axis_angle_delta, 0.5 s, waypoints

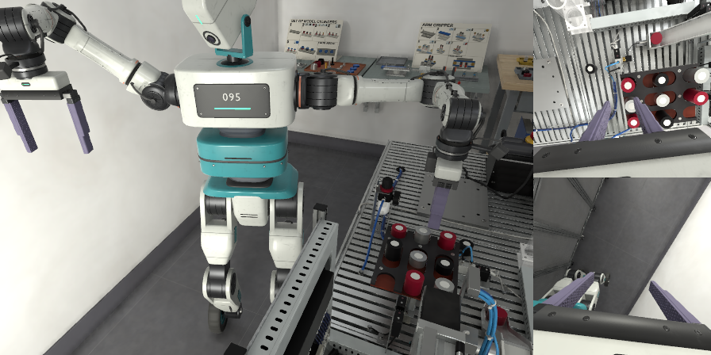R 386 -356 363, 0 0 -100, 0 -100 0, 128. L 333 513 168, -1 0 -100, 95 -32 -1, 53. Base. Camera 1064 218 716, -84 -12 -52, -12 99 -4

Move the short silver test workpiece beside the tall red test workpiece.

right position: 0.0 0.0 0.0
left position: 10.0 -4.9 -0.5; rotation: -0.05 -1.00 0.01 0.4
base: 0.0 0.0 0.0
